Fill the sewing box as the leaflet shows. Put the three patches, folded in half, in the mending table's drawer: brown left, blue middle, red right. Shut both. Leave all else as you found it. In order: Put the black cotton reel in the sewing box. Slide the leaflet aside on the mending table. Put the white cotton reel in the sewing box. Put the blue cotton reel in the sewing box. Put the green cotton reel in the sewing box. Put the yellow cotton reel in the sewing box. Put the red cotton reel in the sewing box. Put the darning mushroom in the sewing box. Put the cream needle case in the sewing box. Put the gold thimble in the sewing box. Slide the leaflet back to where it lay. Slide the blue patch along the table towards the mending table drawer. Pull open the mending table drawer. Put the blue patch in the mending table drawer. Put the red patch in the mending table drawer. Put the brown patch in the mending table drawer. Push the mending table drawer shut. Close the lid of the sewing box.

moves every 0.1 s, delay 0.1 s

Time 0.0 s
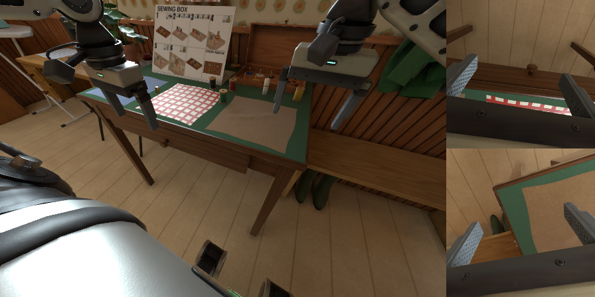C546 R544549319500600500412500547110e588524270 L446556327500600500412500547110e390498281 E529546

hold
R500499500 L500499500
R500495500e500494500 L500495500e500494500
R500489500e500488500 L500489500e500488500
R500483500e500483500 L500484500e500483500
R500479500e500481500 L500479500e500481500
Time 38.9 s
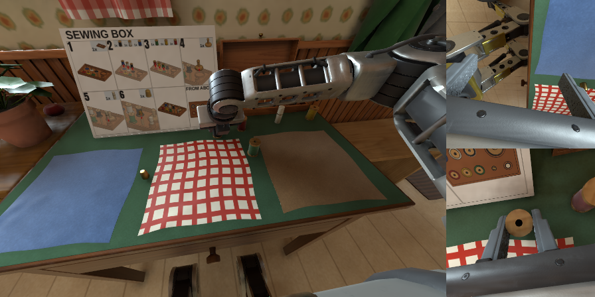C546 R495577346487582556598500522030e573523312 L414557255537593497509500600110e383517186 E492546

R500482501
R503476501
R508473503
R513474505500501500500
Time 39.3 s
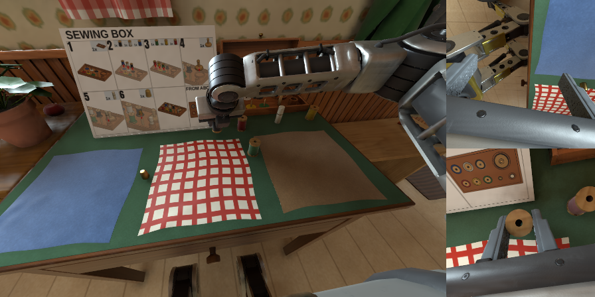C546 R495570346487582556598500522030e574520312 L414557255537593497509500600110e383517186 E492546

R522481508500503500500
R530488510500504500500
R534492510500504500500
R535494509500505500500
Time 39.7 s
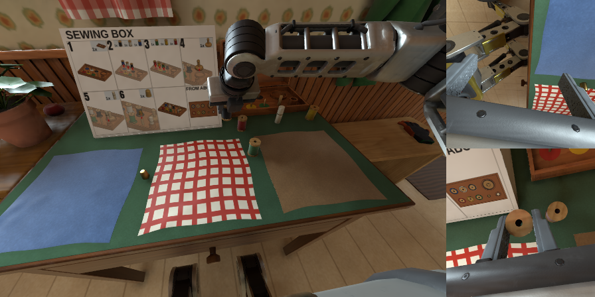C546 R504561349489582556598500519030e582517309 L414557255537593497509500600110e383517186 E492546

R537495511500505499500e525498487
R538496514500504499500e525499486
R534498518500504500500e521502488
R529500522500504500500
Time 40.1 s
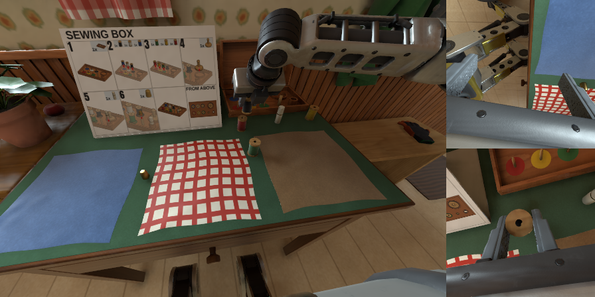C546 R520559355493582557599500512030e593517303 L414557255537593497509500600110e383517186 E492546

R521500527500503500500
R515501532500502500500
R513502536500502500500
R512503537
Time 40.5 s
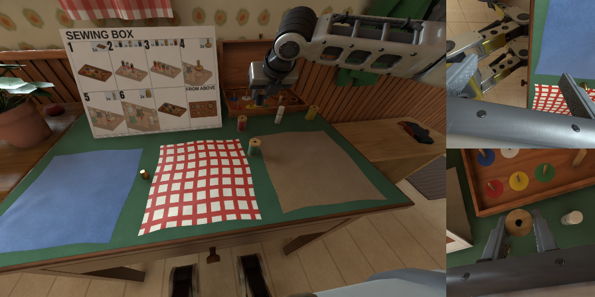C546 R531559369496582557600500507030e595519302 L414558255537593497509500600110e383517185 E492546

R511504538501501500500
R510505538501501500500
R509505538501501500500
R509505537500501500500
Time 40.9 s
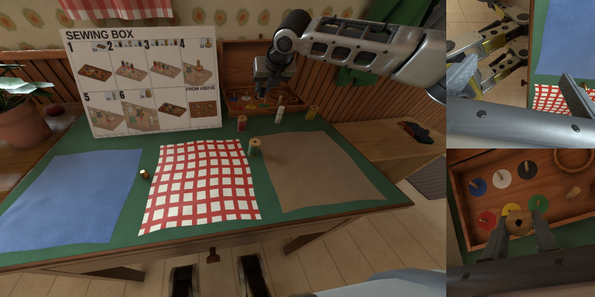C546 R535561383497582557600500506030e591521305 L414558254537593497509500600110e383517185 E492546

R509504533500502500500
R508503528
R506501520
R504501512
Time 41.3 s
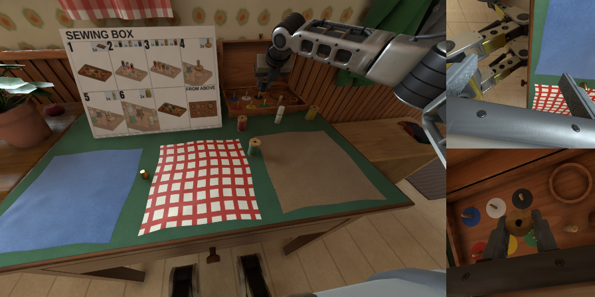C546 R539563398498582556600500503030e583523309 L414558255537593497509500600110e383517185 E492546

hold
R500500501
hold
hold
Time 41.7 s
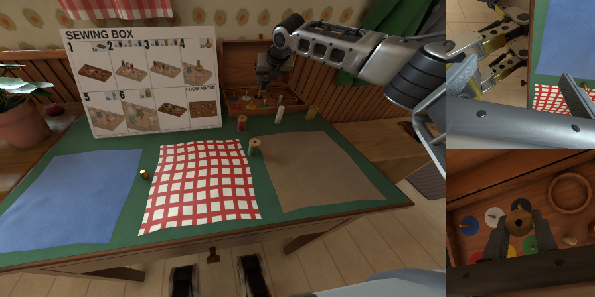C546 R540563401498582557600500504030e581524310 L414558255537593497509500600110e383517186 E492546

R500500502
R499501504
R499502507
R499502509
R499502511
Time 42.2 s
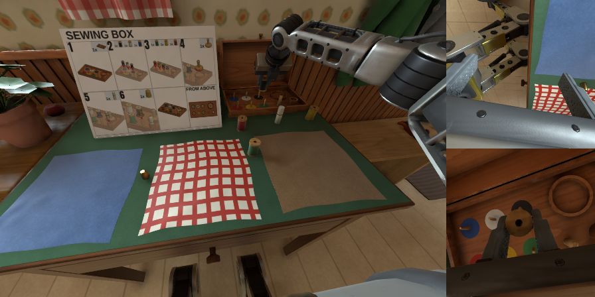C546 R540564403498582557600500503030e578524311 L414558255537593497509500600110e383517186 E492546

R498502512
R498503512
R498504510
R499503507
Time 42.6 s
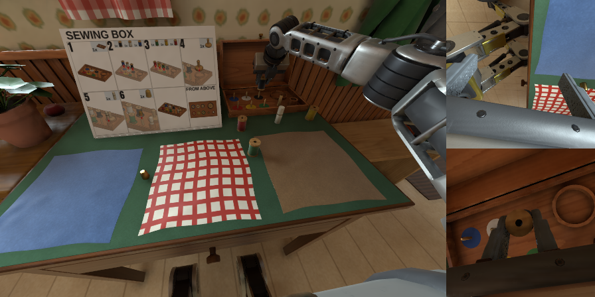C546 R539565408498582557600500504030e572525313 L414558255537593497509500600110e383517186 E492546

R500501504
R500500502
hold
hold
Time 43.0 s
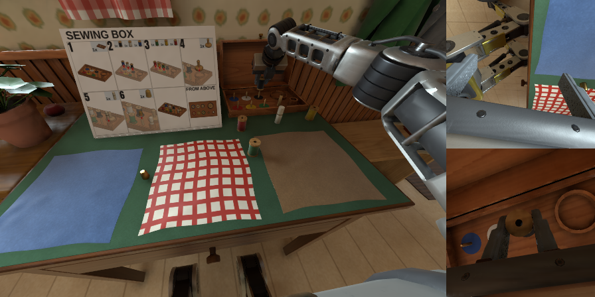C546 R539566410498582557600500504030e571526313 L414558255537593497509500600110e383517186 E492546

R500501500
R500502499
R500504499
R500505499
R500507499e503499498
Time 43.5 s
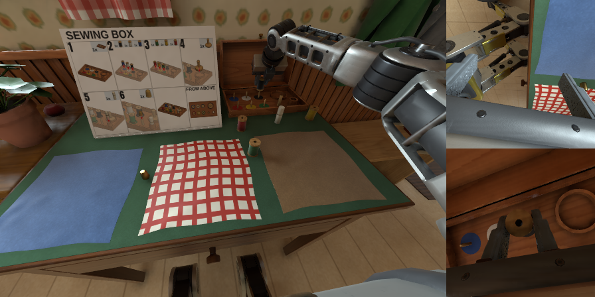C546 R539567410498582557600500503030e571526313 L414558255537593497509500600110e383517186 E492546

R501508499
R501508500
R500509500
R499509500
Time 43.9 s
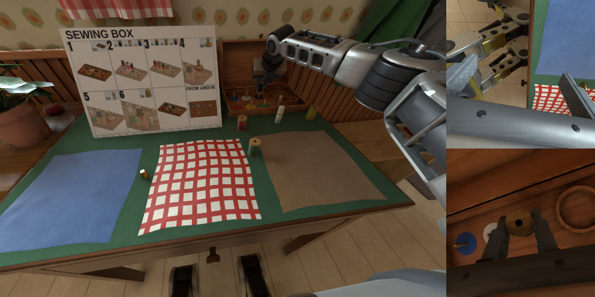C546 R539570409498582557600500503030e572526313 L414557255537593497509500600110e383517186 E492546

R500509500
R500508500
R500506500
R500504500
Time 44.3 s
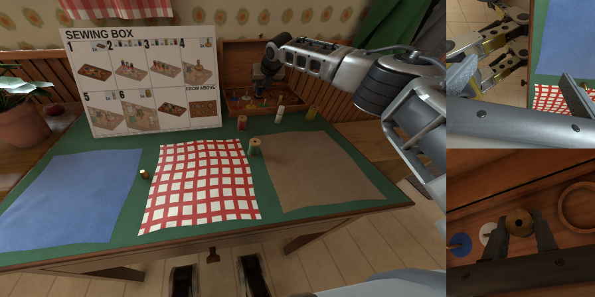C546 R539573409498582557600500503030e572528313 L414557255537593497509500600110e383517186 E492546

R500503500
hold
hold
hold
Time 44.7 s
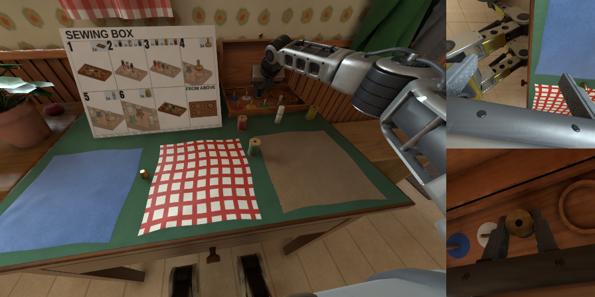C546 R539575409498582557600500503030e572529313 L414557255537593497509500600110e383517186 E492546

hold
R500501500
hold
R499502501
R500502501
R500503500
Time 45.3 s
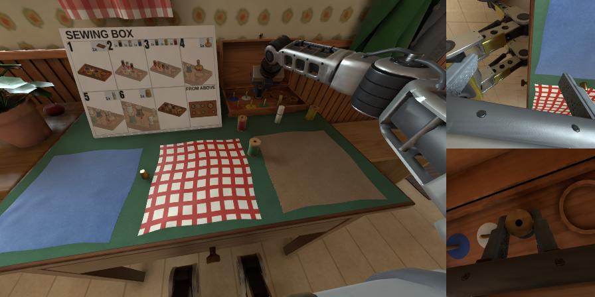C546 R539575410498582557600500503030e572529313 L414557255537593497509500600110e383517186 E492546

hold
R501504499
hold
hold
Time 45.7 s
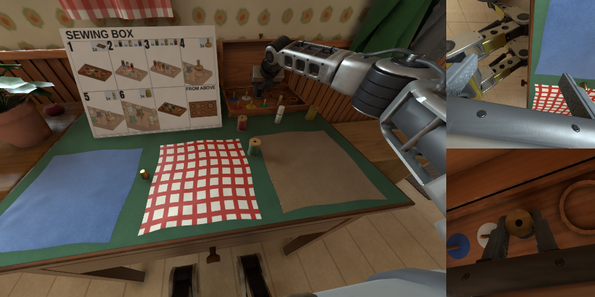C546 R539575410498582558600500504030e572529313 L414557255537593497509500600110e383517186 E492546

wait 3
R500502499
R500501499
R500500499
R500499499
hold
R500498500
hold
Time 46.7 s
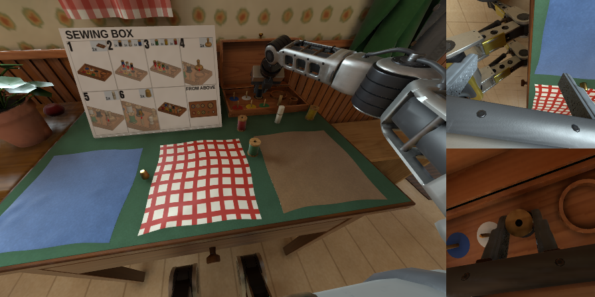C546 R539575409498582557600500503030e572529313 L414557255537593497509500600110e383517186 E492546

R500499500
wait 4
R500501500
hold
R500502500
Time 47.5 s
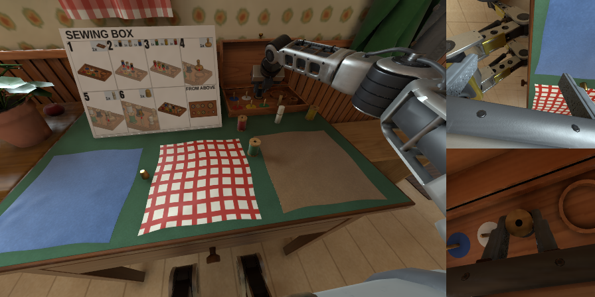C546 R539575409498582557600500503030e572529313 L414557255537593497509500600110e383517186 E492546

hold
hold
R500501500500500500516
hold
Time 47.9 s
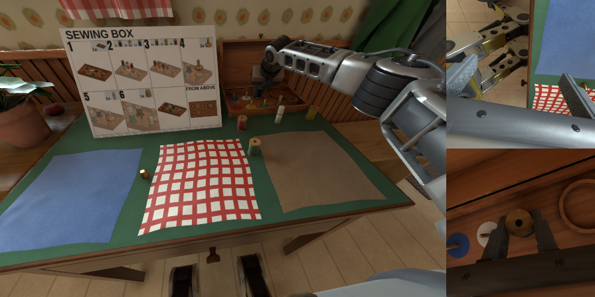C546 R539575409498582557600500503030e572529313 L414557255537593497509500600110e383517186 E492546

hold
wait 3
R500496499
R500492498
R501486496
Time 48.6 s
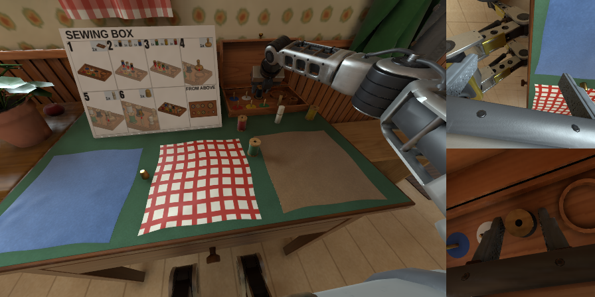C546 R539575409498582557600500503046e572529313 L414557255537593497509500600110e383517186 E492546

R501480493501500500503
R502476489501499500500
R503477486502498500496
R504479482503496500500
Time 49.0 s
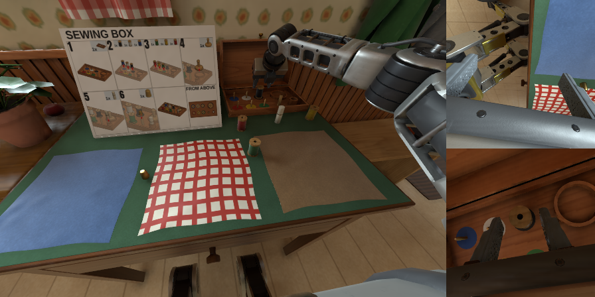C546 R540565405498581558600500504049e579524311 L414557255537593497509500600110e383517186 E492546

R505482478504495501500
R506482477504495501500e531491484
R506483476505495501496
R505483476505494501500
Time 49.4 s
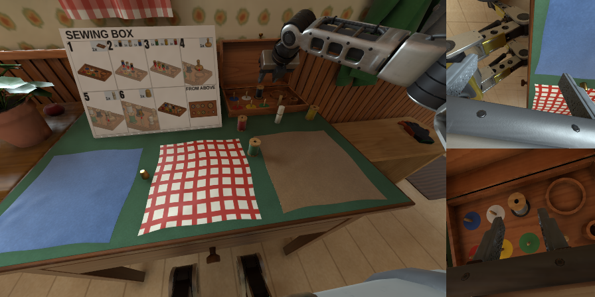C546 R542557396493577563599500511041e593521304 L414557255537593497509500600110e383517186 E492546

R506484476505494500500
R505485478504495500500
R505487481503495501500
R504491486502496501500
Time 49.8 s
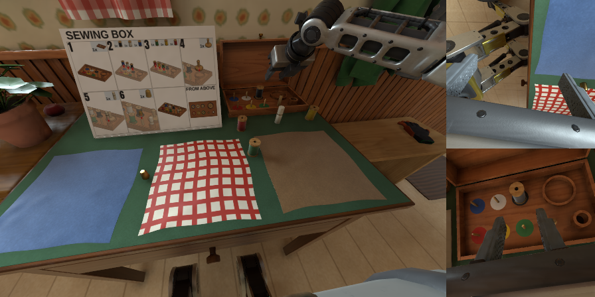C546 R544551386487573567598500519041e601521298 L414558255537593497509500600110e383517186 E492546

R502496491
hold
R500499500500500500500
hold
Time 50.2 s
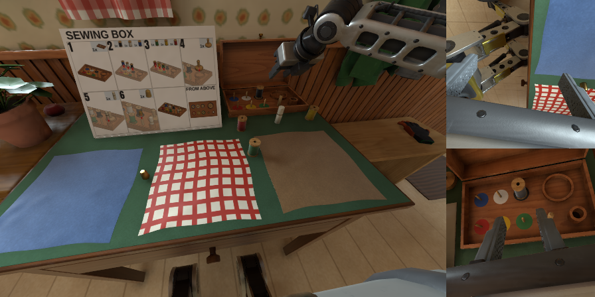C546 R545548382484571568598500522041e605521295 L414558255537593497509500600110e383517186 E492546

R500500500
hold
R501500500
L500500499 B500500502
R502500500 B500500503
R502500499 L499500498 B500500504
R503500499500501500500 B500500505
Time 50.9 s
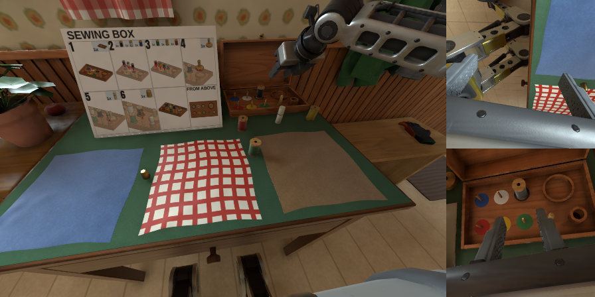C546 R546548382484571568598500522041e605521295 L414558254537593497509500600110e384517185 E492546

R504500499 L499500499500499500500 B500500507
R506500499500501500500 L499500499 B500500508
R507500498 L500500498 B499500509
R508500498500502500500 L500500498 B499500510
